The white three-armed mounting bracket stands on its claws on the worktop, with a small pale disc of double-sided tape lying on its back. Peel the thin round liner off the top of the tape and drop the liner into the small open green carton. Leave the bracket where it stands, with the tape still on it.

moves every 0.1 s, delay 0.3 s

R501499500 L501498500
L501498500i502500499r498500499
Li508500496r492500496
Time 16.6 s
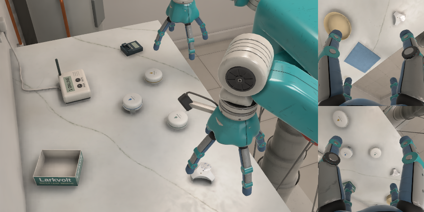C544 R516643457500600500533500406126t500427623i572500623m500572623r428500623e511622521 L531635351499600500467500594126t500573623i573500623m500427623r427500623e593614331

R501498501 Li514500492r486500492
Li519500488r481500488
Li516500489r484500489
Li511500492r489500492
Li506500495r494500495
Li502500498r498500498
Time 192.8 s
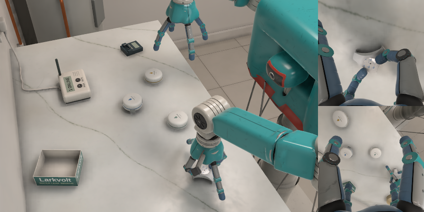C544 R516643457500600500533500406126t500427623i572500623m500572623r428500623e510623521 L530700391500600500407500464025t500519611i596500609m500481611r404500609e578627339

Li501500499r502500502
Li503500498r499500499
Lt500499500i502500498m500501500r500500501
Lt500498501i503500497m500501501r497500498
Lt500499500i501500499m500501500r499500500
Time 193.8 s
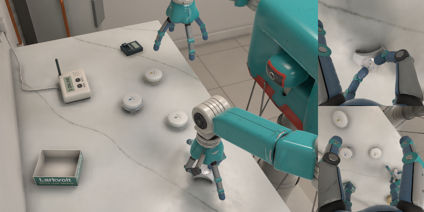C544 R516643457500600500533500406126t500427623i572500623m500572623r428500623e510623521 L530700391500600500407500464020t500517611i595500610m500484611r405500610e578627339

hold
L501498500
L501497500
hold
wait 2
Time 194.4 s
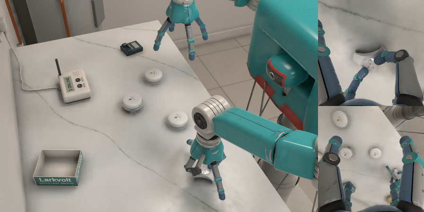C544 R516643457500600500533500406126t500427623i572500623m500572623r428500623e510623521 L530700391500600500407500464019t500516611i596500609m500484611r405500610e578627339

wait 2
L501497501
hold
L502497501t500504500m500497500
hold
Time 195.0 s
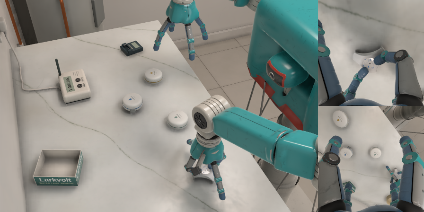C544 R516643457500600500533500406126t500427623i572500623m500572623r428500623e510623521 L530700391500600500407500464019t500516611i596500609m500484612r405500610e578627339

hold
hold
L501499500
L501500500
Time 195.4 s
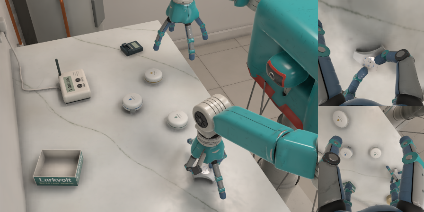C544 R516643457500600500533500406126t500427623i572500623m500572623r428500623e510623521 L530700391500600500407500464023t500519611i596500609m500482612r405500610e578626339

L501500500
L501500501
hold
hold
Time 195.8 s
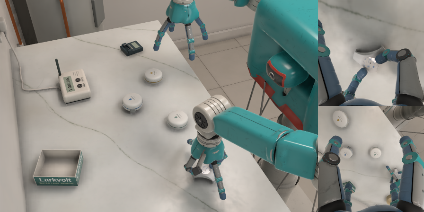C544 R516643457500600500533500406126t500427623i572500623m500572623r428500623e510623521 L530700391500600500407500464026t500520611i596500609m500481612r405500610e578627339

L501499500t500496500m500503500
Lt500498499i499500501m500503498r500500499
Li497500503r501500501
Lt500499499m500502499
Li496500504
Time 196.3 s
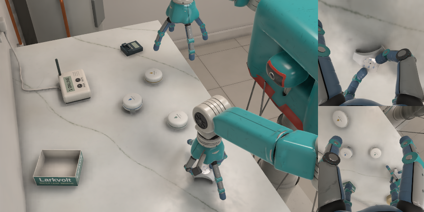C544 R516643457500600500533500406126t500427623i572500623m500572623r428500623e510623521 L530700391500600500407500464025t500519611i596500609m500481611r405500610e578627339

Li498500502r501500500
Lt500499500i499500500r501500500
hold
Lr502500502
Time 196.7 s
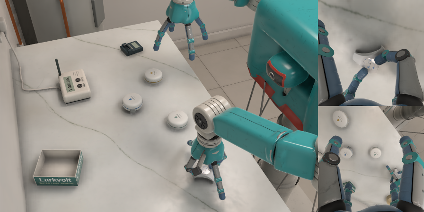C544 R516643457500600500533500406126t500427623i572500623m500572623r428500623e510623521 L530701391500600500407500464022t500518610i594500611m500483610r407500611e578627339

hold
hold
Lt500494497m500509495r501500501
Lt500488492i502500498m500518487
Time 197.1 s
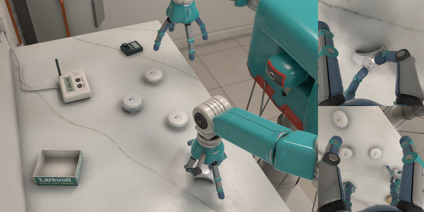C544 R516643457500600500533500406126t500427623i572500623m500572623r428500623e510623521 L530701391500600500407500464022t500518611i590500614m500483611r408500612e578627339

Lt500482486i501500500m500526477r501500501
Lt500481485i499500501m500527476r503500502
Lt500481484i498500501r504500503
Li497500502r504500503
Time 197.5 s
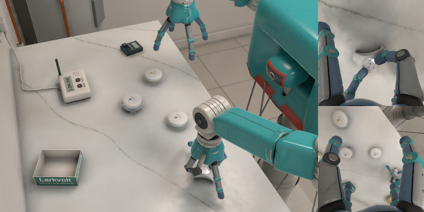C544 R516643457500600500533500406126t500427623i572500623m500572623r428500623e510623521 L530701391500600500407500464022t500517611i589500615m500483611r409500613e578627339

Lm500528475r504500503
Li496500503r503500502
hold
hold
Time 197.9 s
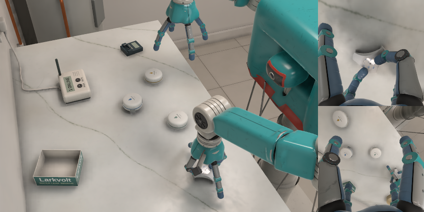C544 R516643457500600500533500406126t500427623i572500623m500572623r428500623e510623521 L530700391499600500407500464021t500517611i586500617m500483611r412500616e578627339

Lt500489492i500500499m500516489
Lt500500499i502500498m500501500r498500499
Lt500502500m500499500
Lt500503500m500497500
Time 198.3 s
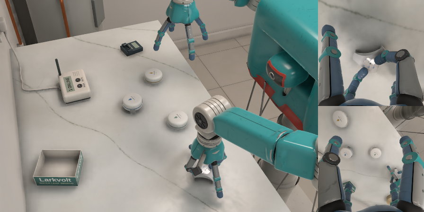C544 R516643457500600500533500406126t500427623i572500623m500572623r428500623e510623521 L530700391499600500407500464021t500517611i583500619m500483611r417500619e578627339

hold
hold
hold
hold
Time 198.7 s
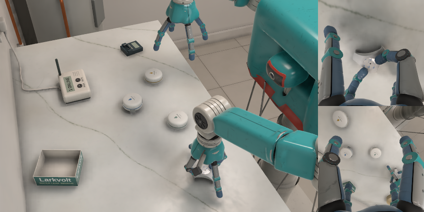C544 R516643457500600500533500406126t500427623i572500623m500572623r428500623e510623521 L530701391500600500407500464024t500519611i581500620m500482611r415500618e578627339

Lt500501501
hold
Lt500499500i515500489m500501500r489500491
Li514500490m500502499r490500492
Li511500492r492500494
Li504500497r500500499
Lt500499500r502500502
Lm500501500
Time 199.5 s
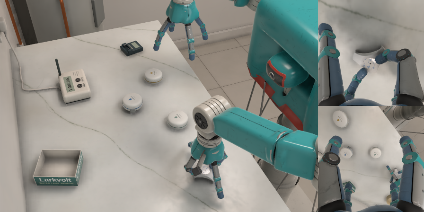C544 R516643457500600500533500406126t500427623i572500623m500572623r428500623e510623521 L530701391500600500407500464025t500519611i590500614m500481611r409500613e578627339

Li499500500r502500501
Lr501500500
Lt500499500m500502500r499500499
Lt500496498i498500502m500505497r501500500
Lt500494496i497500503m500509494r504500503
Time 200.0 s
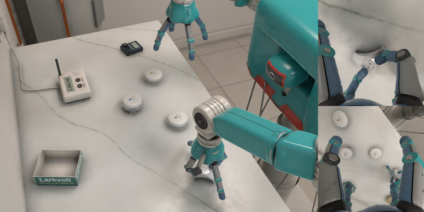C544 R516643457500600500533500406126t500427623i572500623m500572623r428500623e510623521 L530701391500600500407500464023t500518611i593500611m500482610r409500613e578627339

Lt500492495i495500504m500512492r505500504
Li495500504r505500504
Li494500504r506500504
Lt500495497i494500504m500508496r506500504
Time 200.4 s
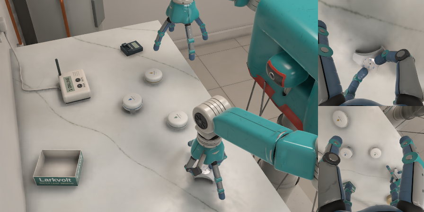C544 R516643457500600500533500406126t500427623i572500623m500572623r428500623e510623521 L530701391500600500407500464022t500518611i592500613m500483610r410500613e578627339

Lt500497500i497500502m500503500r506500503
Lt500505505i511500491m500492508r489500492
Lr486500490
Lr486500490
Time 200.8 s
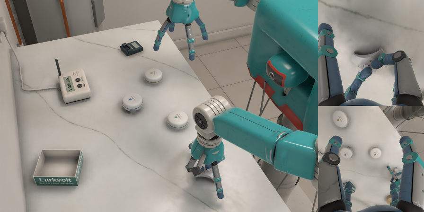C544 R516643457500600500533500406126t500427623i572500623m500572623r428500623e510623521 L530701391500600500407500464004t500510606i586500617m500493604r416500617e578627339

Lm500496502
hold
L501499500m500497501
hold
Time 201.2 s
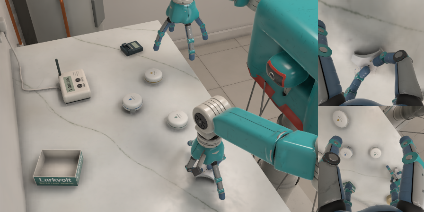C544 R516643457500600500533500406126t500427623i572500623m500572623r428500623e510623521 L530701391500600500407500464012t500514610i593500611m500488610r408500612e578627339

Lm500497502
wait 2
L501500500
Lm500497502
hold
Lt500499500m500500501
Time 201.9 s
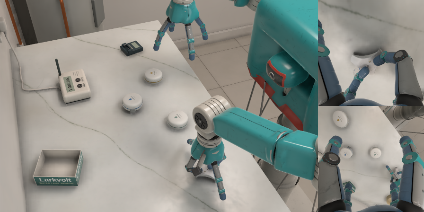C544 R516643457500600500533500406126t500427623i572500623m500572623r428500623e510623521 L530701391500600500407500464016t500515611i596500608m500486610r404500609e578627339

Lt500498499i498500502m500503499r502500502
Li497500503r504500503
Lt500498499i496500504r505500504
Li495500504r504500503
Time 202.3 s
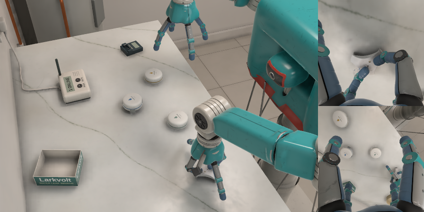C544 R516643457500600500533500406126t500427623i572500623m500572623r428500623e510623521 L530701391500600500407500464016t500515611i596500608m500486610r404500609e578627339

Li495500504m500501500r505500504
Lt500499500m500501500r505500504
Lt500499500i496500503r505500503
Lt500499500m500501500r502500501
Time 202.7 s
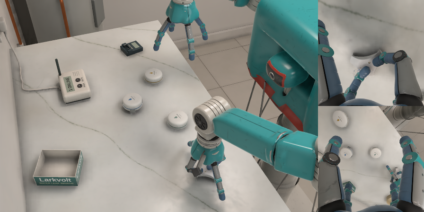C544 R516643457500600500533500406126t500427623i572500623m500572623r428500623e510623521 L530701391500600500407500464011t500513610i593500612m500489609r408500612e578627339

Lt500499500m500501500r501500500
Lt500499500r501500501
Lt500499500m500501500r502500501
Lt500501501i509500492m500498502r490500492
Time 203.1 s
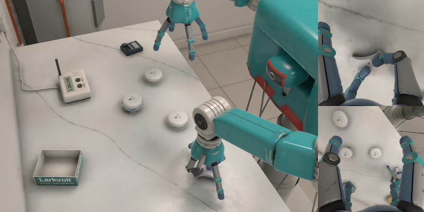C544 R516643457500600500533500406126t500427623i572500623m500572623r428500623e510623521 L530701391500600500407500464009t500512610i588500615m500490609r414500616e578627339

Lt500501501i508500494
Li508500493r491500494
Lm500498502r496500497
Lm500498502r498500499
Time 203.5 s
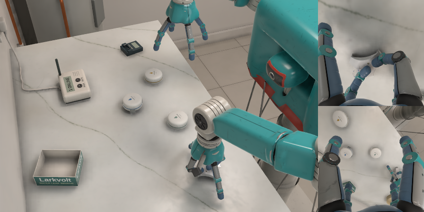C544 R516643457500600500533500406126t500427623i572500623m500572623r428500623e510623521 L530701391500600500407500464008t500511610i588500615m500490609r414500616e578627339

Li503500497m500497502
Li503500497
Lm500497503
Li503500497
